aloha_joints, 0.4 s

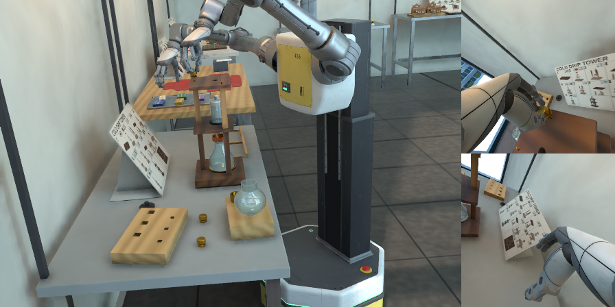R joints -35 87 49 124 99 -66 2, 441 -520 316, 0 0 -100, 92 39 0, 89, tips 10 -1 133, 26 104 135, 7 104 135, -11 44 71. L joints 131 24 -84 112 97 -98 128, 479 -123 432, 4 13 -99, -94 -33 -8, 15, tips 16 -34 133, 27 -66 136, 6 -63 134, -12 -47 60. Torso joints 655. Base. Camera 1101 1451 727, -40 -85 -35, -89 45 -7
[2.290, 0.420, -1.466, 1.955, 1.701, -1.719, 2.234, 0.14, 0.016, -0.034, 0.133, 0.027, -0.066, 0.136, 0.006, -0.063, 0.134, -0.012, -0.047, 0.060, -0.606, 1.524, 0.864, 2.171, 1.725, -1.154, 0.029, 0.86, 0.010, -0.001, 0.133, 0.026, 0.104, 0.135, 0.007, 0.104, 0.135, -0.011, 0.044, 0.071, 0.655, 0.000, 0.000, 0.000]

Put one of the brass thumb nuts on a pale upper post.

[2.397, 0.336, -1.568, 1.900, 1.748, -1.729, 2.173, 0.00, 0.017, -0.049, 0.129, 0.024, -0.055, 0.132, 0.006, -0.057, 0.132, -0.012, -0.047, 0.060, -0.605, 1.525, 0.863, 2.172, 1.725, -1.153, 0.031, 0.86, 0.010, -0.001, 0.133, 0.026, 0.104, 0.135, 0.007, 0.104, 0.135, -0.011, 0.044, 0.071, 0.655, 0.000, 0.000, 0.000]
